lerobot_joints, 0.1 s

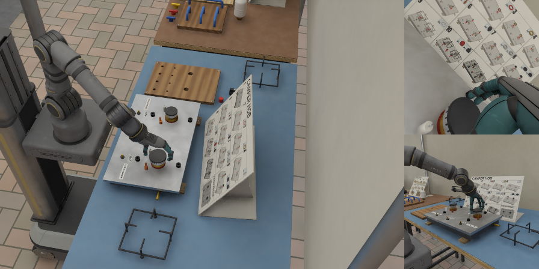R joints 25 -2 -6 118 32 35 -52, 444 -149 86, 1 0 -100, 100 0 1, 69, tips 13 -2 105, 20 80 106, 6 81 105. Torso joints 461. Base. Camera 713 -1008 1229, -9 65 -76, 98 17 3
{"j1.pos": 24.6, "j2.pos": -1.6, "j3.pos": -5.7, "j4.pos": 117.6, "j5.pos": 32.1, "j6.pos": 34.9, "j7.pos": -52.3, "grip.pos": 86, "thumb_x.pos": 12.7, "thumb_y.pos": -1.6, "thumb_z.pos": 104.6, "index_x.pos": 20.4, "index_y.pos": 80.2, "index_z.pos": 105.7, "middle_x.pos": 5.6, "middle_y.pos": 80.6, "middle_z.pos": 105.2, "t1.pos": 461.0, "forward.pos": 0.0, "left.pos": 0.0, "turn_left.pos": 0.0}

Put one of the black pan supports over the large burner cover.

{"j1.pos": 24.6, "j2.pos": -2.3, "j3.pos": -5.6, "j4.pos": 116.4, "j5.pos": 30.6, "j6.pos": 36.4, "j7.pos": -50.6, "grip.pos": 86, "thumb_x.pos": 12.8, "thumb_y.pos": -1.3, "thumb_z.pos": 104.6, "index_x.pos": 20.3, "index_y.pos": 80.4, "index_z.pos": 105.7, "middle_x.pos": 5.5, "middle_y.pos": 80.8, "middle_z.pos": 105.2, "t1.pos": 461.0, "forward.pos": 0.0, "left.pos": 0.0, "turn_left.pos": 0.0}
